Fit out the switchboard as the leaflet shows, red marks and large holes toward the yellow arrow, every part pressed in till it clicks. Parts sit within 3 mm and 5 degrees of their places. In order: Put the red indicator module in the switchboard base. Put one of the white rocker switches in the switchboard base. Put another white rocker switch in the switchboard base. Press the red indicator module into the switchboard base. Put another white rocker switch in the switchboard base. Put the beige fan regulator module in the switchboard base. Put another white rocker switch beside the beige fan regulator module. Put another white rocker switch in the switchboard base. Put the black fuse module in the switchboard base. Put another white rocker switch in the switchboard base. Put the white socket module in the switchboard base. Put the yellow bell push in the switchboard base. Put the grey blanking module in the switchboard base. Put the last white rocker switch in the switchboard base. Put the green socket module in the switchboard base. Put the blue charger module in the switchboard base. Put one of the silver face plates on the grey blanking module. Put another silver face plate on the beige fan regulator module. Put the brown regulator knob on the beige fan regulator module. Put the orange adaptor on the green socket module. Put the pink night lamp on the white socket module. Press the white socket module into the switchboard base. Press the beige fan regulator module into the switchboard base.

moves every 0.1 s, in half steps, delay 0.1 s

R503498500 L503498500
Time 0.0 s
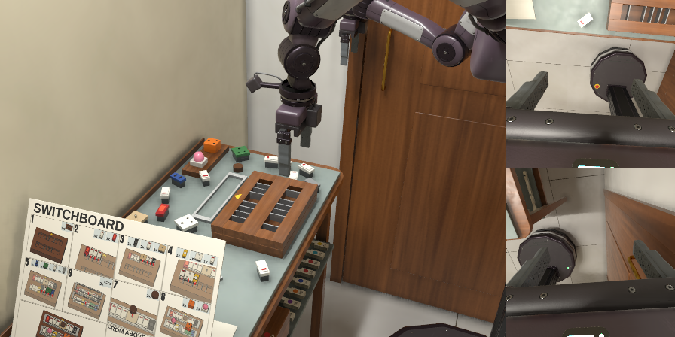C532 R574664674500600500540500592110e632631610 L520648495500600500540500592110e547534441

B502501500
B508505500
B516511500
R495500497 B524516500
B532520500
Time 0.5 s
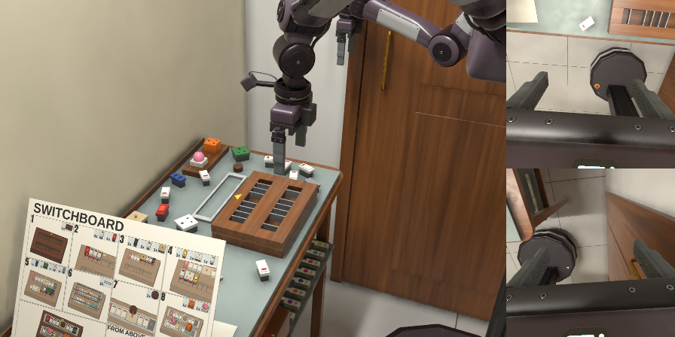C532 R567664673500600500540500592110e625630609 L513647495500600500540500591110e540534440

B538524499
B541527499
B544529499
B545530500
L505498496 B545529500
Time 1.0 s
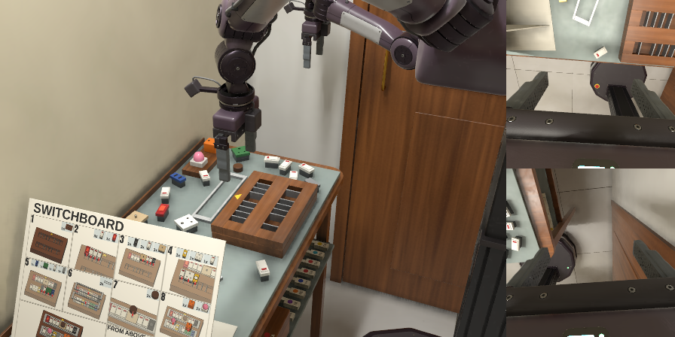C532 R539664669500600500540500591110e598631605 L485648490500600500541500591110e513534435

B543528499
B541526499
B537524500
B531520500
B524516500
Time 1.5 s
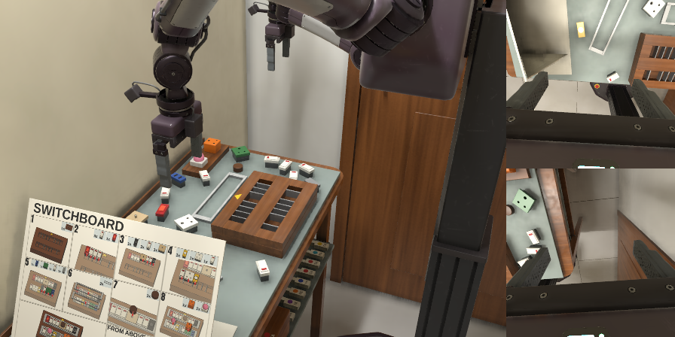C532 R514664665500600500540500591110e574631601 L459648486501600500541500591110e488534431

B516510500
B508505500
hold
hold
hold
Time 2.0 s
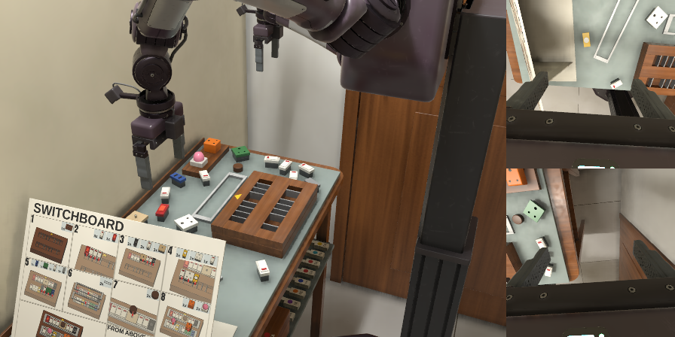C532 R510664664500600500541500591110e569631600 L455648485500600500541500591110e483534430

hold
hold
hold
hold
hold
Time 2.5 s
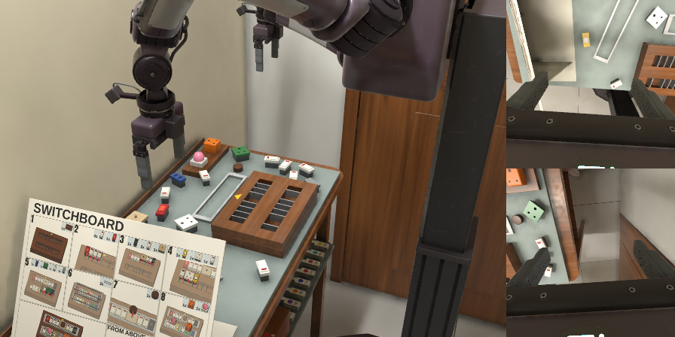C532 R509664664500600500540500591110e568631600 L455648486500600500541500591110e483534431

hold
L501496496500502500500
L490490476503516502500
L478484455508530503500
L475480445509534504500
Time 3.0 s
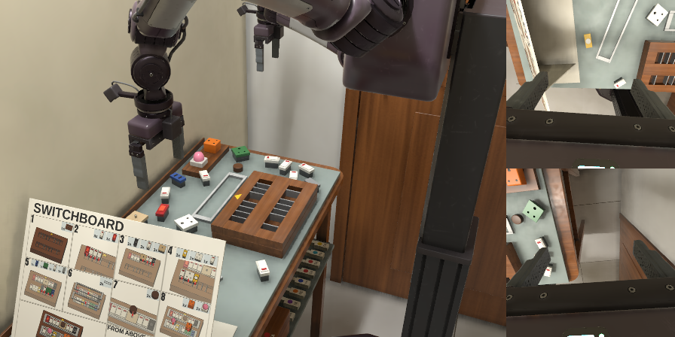C532 R510664664500600500541500591110e568631600 L452646481499600503551498586110e486535425

L476478444509534504500
L479476443509536504500
L478478445508536503500
L474484447508536503500
L471490447507536505500
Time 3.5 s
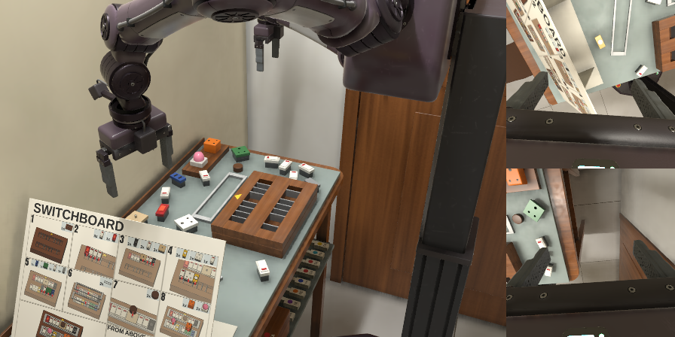C532 R510664664500600500541500591110e568631600 L445641466499599512577493564110e496537412

L472496443508536506500
L473498439509536504500
L474498440508536503500
L475496443508536503500
L476494444508536506500
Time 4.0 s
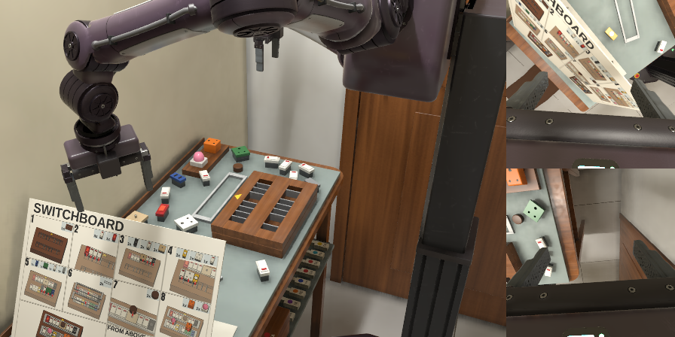C532 R510664664500600500541500591110e568631600 L437640450501598521594492533110e500539408

L478496445508536506500
L476500444509536504500
L473506441508536503500
L471514440507536505500
L473522439508536506500
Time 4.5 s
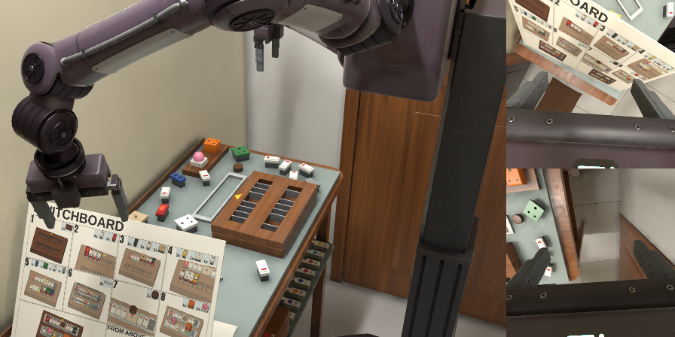C532 R510664664500600500541500591110e568631600 L429642434506596528600494499110e495538413

L473524434509534504500
L472522433509534504500
L472522433508536506500
L475522438507534505500
L488512462505520503500
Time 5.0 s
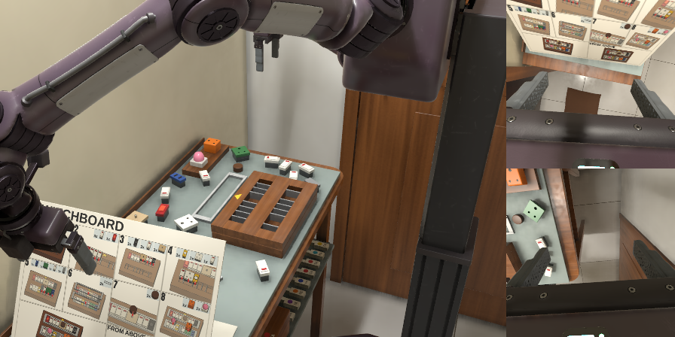C532 R510664664500600500541500591110e568631600 L420649416513594533594499465110e483547421

hold
hold
L506496502
L507496505
L515486528
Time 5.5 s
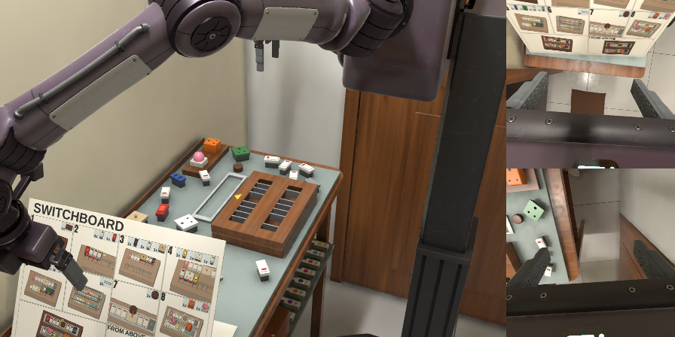C532 R510664664500600500541500591110e568631600 L420649415513593534593500463110e483549421

L527476551
L535468562
L537468561
L536466560
L532468555
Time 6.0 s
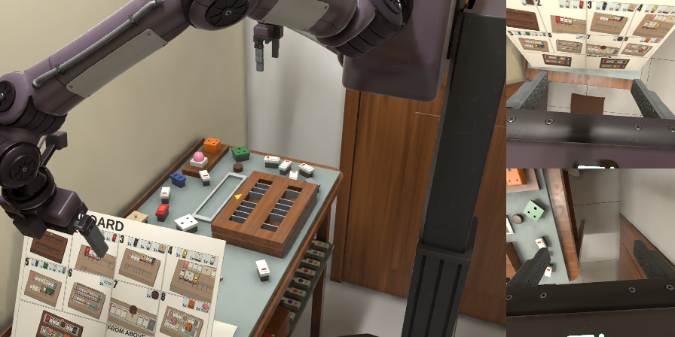C532 R510664664500600500541500591110e568631600 L428642430512593533593501463110e491538417

L520480534
L509492511
hold
hold
hold
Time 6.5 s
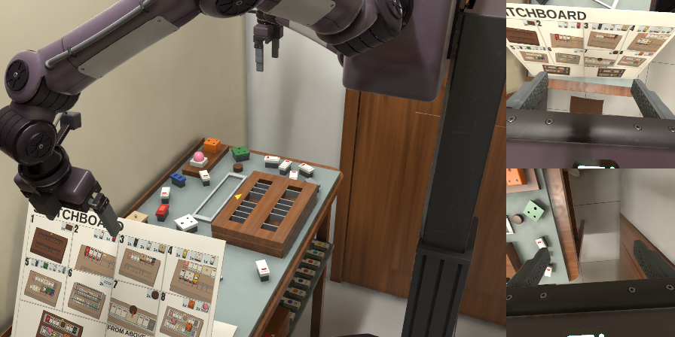C532 R509664664500600500541500591110e568631600 L430640434513593533593500463110e493535417

hold
L506494502
L508494503
hold
hold
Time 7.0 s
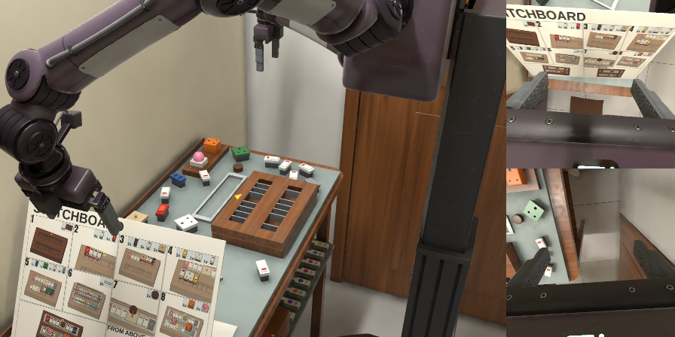C532 R510664664500600500541500591110e568631600 L430639434513593533593500463110e493535416

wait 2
L500500500499500502500
L497502498498500506500
L494504498500500510500
L491508496501500513500
L486512495498500516500
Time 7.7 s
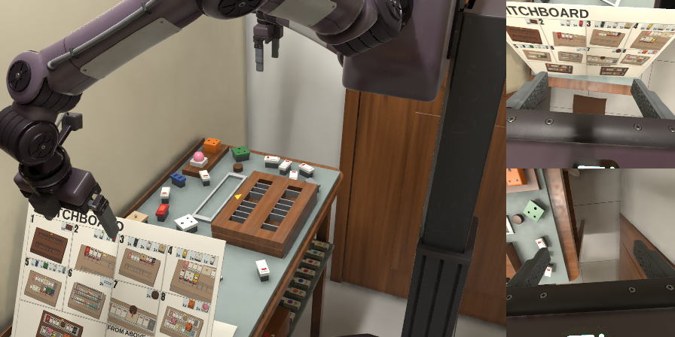C532 R510664664500600500541500591110e568631600 L428641434508594533593505463110e495536414

L481514496498500520500e510522480
L475514497498500523500
L471514496497500525500e514532473
L468514497496498527500
L466512500495496531500e519544470
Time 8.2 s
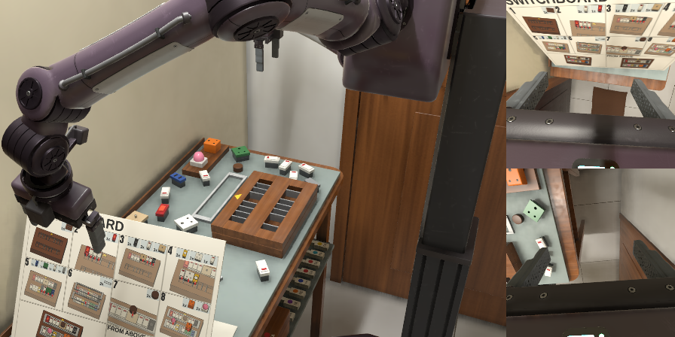C532 R510664664500600500541500591110e568631600 L421645432489594531590523463110e499543407

L462510502494496533500e522552469
L458506504493496534500e520556472
L455502507491494533500e519560477
L455496512490490535500e518564481
L456492513488490533500e516570484
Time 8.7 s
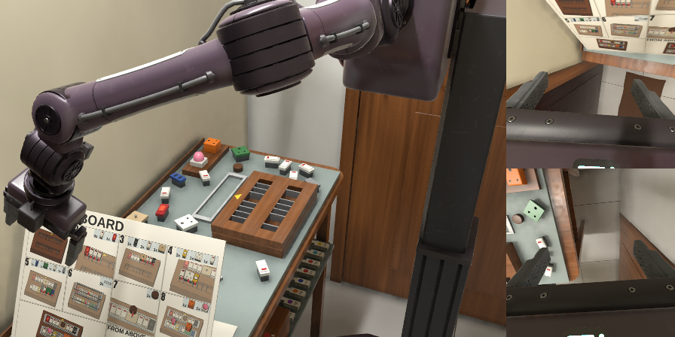C532 R510664664500600500541500591110e568631600 L408648433460588524581547464110e506559400

L457484516488488533500e514576490
L461480516487486532500
L463472520486484530500e509588504
L468464524486482527500e506600512
L471456526487480525500e501598523
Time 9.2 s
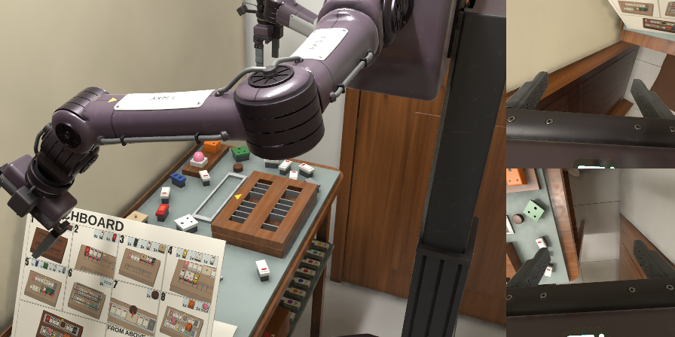C532 R510664664500600500541500591110e568631600 L395643438434575507569565467110e508580399

L477452525486478522500e497592532
L483446527486476520500e490588542
L490442527488474516500e484586553
L494438525495474511500e480584562
L496444519503476507500e479578571
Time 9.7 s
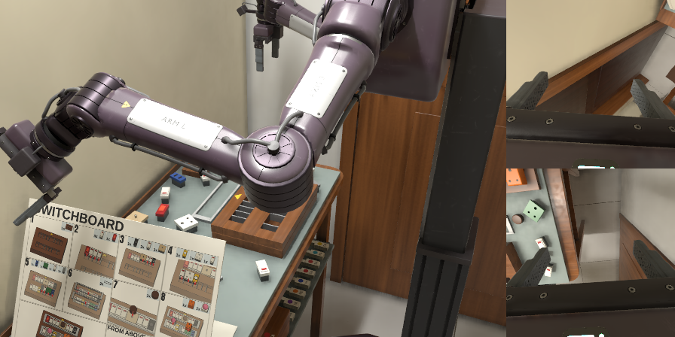C532 R510664664500600500541500591110e568631600 L390629446423561484563573474110e506604411

L498454513508478503500e480570576
L501466508511480498500e480560579
L506476509515482493500e479550581
L511488513517484490500e481542582
L514496518517488487500
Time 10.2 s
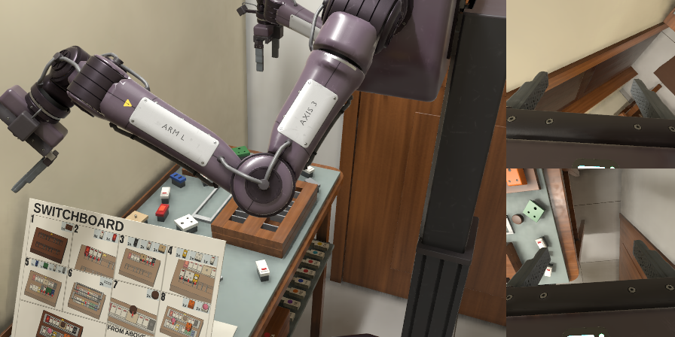C532 R510664664500600500541500591110e568631600 L389620449428565476568573494110e502621434

L519502521516490484500
L521506525516494484500
L523512529516496482500e491516575
L526514533516498482500
L525514537514500483500
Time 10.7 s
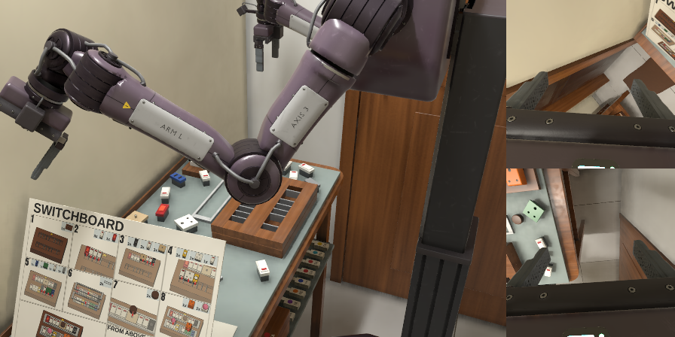C532 R510664664500600500541500591110e568631600 L394622456441579483579561509110e499626456

L523514536512502484500
L524514535512504484500
L523512533510506485500
L521510530509506487500
L519506526508504489500
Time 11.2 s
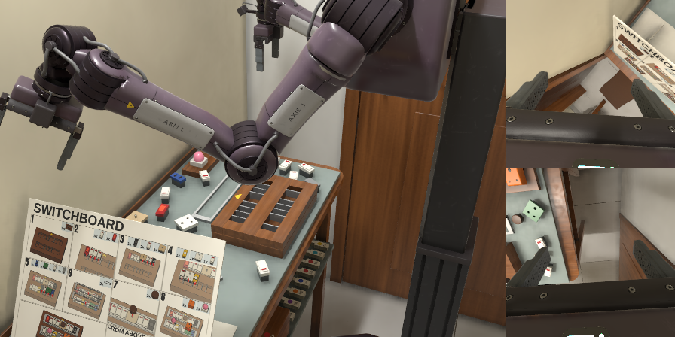C532 R510664664500600500541500591110e568631600 L400626466453588494587547512110e498626470

L516504522507504490500
L511502515505504493500
L507502510502502497500
hold
hold
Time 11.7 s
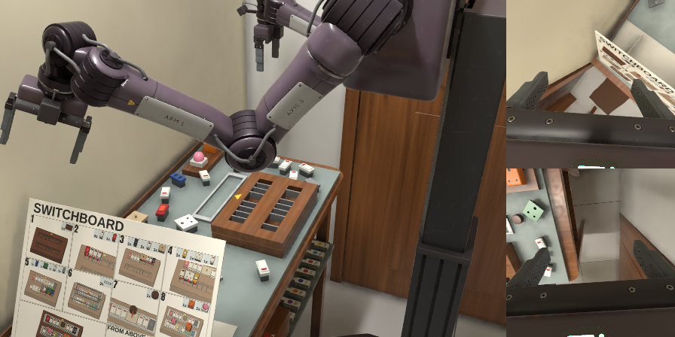C532 R510664664500600500541500591110e568631600 L403627471459591499591541512110e498626475

hold
hold
L502500497
L501500496
L501500496
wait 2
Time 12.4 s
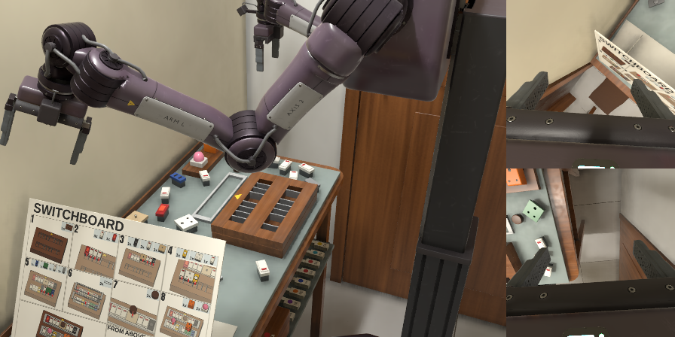C532 R510664664500600500541500591110e568631600 L402628471459591499590541512110e498626475

hold
hold
Le503506485
Le507510476
Le506508475
Le505504476
